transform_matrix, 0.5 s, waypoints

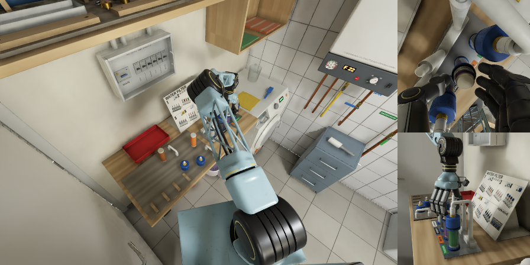R 880 -203 139, -3 -9 -100, -38 -92 9, 52, tips 0 -39 176, 30 37 178, 0 37 178, -30 37 178. Camera 15 189 1044, 61 -12 -78, -19 -98 0
matrix: 0.923 -0.384 -0.033 0.880 -0.385 -0.919 -0.086 -0.203 0.003 0.092 -0.996 0.139; gripper: 0.052; thumb: 0.000 -0.039 0.176; index: 0.030 0.037 0.178; middle: 0.000 0.037 0.178; ring: -0.030 0.037 0.178

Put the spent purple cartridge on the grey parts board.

matrix: 0.923 -0.384 -0.029 0.881 -0.385 -0.920 -0.078 -0.202 0.003 0.083 -0.997 0.140; gripper: 0.022; thumb: 0.000 -0.027 0.174; index: 0.030 0.027 0.177; middle: 0.000 0.028 0.177; ring: -0.030 0.028 0.177
